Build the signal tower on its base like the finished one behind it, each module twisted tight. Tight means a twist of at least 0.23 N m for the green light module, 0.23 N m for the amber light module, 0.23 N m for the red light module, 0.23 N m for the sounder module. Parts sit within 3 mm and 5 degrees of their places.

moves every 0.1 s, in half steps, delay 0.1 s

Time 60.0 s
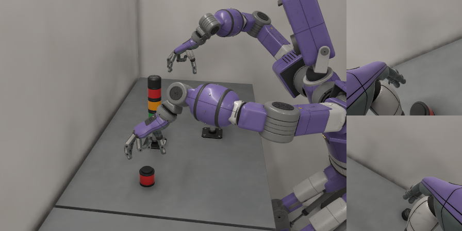C526 R510623625500600498403500525092t515494624i523600626m506600625r490540566e596582663 L482649498500600500598500521092t515506625i524400626m506399625r490460566e573606467

R441530561500496502500 L500522498
R441534558502496502500 L500526498
R444536553 L498530498
R446538552500498502500 L498534498
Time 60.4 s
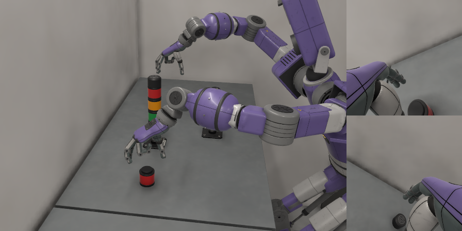C526 R497630639500600499402501522092t515494624i523600626m506600625r490540566e590587661 L482654498500600500598500521092t515506625i524400626m506399625r490460566e573608467

R451540547500498502500 L498534498
R456542544500498502500 L498532500500502500500
R463544538500496502500 L500534500
R464546534 L500534500
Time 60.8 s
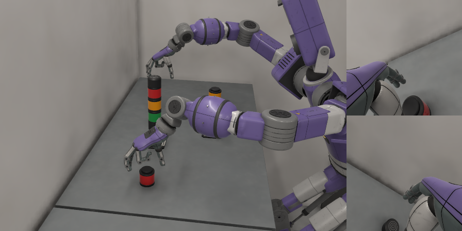C526 R487638649500600499402500520092t515494624i523600626m506600625r490540566e584592659 L481661498500600500598500520092t515506625i524400626m506399625r490460566e572612467

R471546527502498500500 L500530500
R476546519 L500528500e498506502
R484542512e487526497 L500524500
R491538508500498502500 L500520500
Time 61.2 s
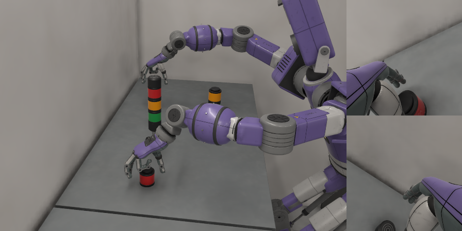C526 R481647654501600500402501518092t515494624i523600626m506600625r490540566e580596656 L481667498501600500598499520092t515506625i524400626m506399625r490460566e572614467

R497526505
L500500500
hold
hold
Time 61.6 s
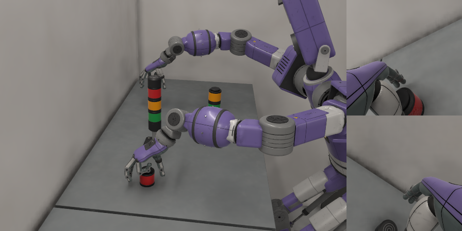C526 R480652655500600500402500517092t515494624i523600626m506600625r490540566e579600657 L481670498500600500598500520092t515506625i524400626m506399625r490460566e572615467

L502500502t500498500i499502500m500504500
L503500505t500496500i499505500m500506500
Lt500496500
Lt500496500i500504500m500506501
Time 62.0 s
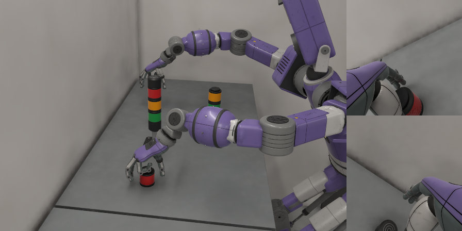C526 R480652655500600500402500518092t515494624i523600626m506600625r490540566e579599657 L482670498500600500598500520085t515503625i523404626m506404625r490460566e572615467

Lt500496500i500504500m500506501
Lt500496500i500504500m500505500
Lt500497500i500504500m500505500
Lt500497500i500504500m500505500
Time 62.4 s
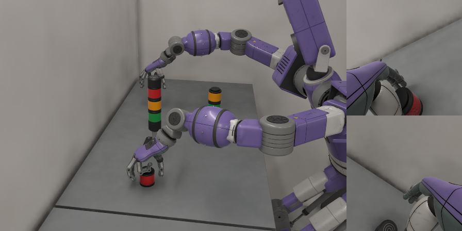C526 R480652655500600500402500518092t515494624i523600626m506600625r490540566e579599657 L482670498500600500598500520073t515498625i523409626m506411625r490460566e572615467

Lt500497500i500504500m500505500
L502500500t500497500i500504500m500505500
Lt500497500i500504500m500505500
Lt500497500i500504500m500505500
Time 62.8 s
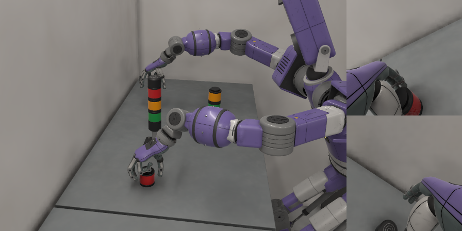C526 R480652655500600500402500518092t515494624i523600626m506600625r490540566e579599657 L482670498500600500598500520065t515495625i523414626m506417626r490460566e572615467

Lt500497500i500504500m500505500
Lt500497500i500504500m500506500
Lt500496500i500505500m500505500
Lt500496500i500505500m500506500
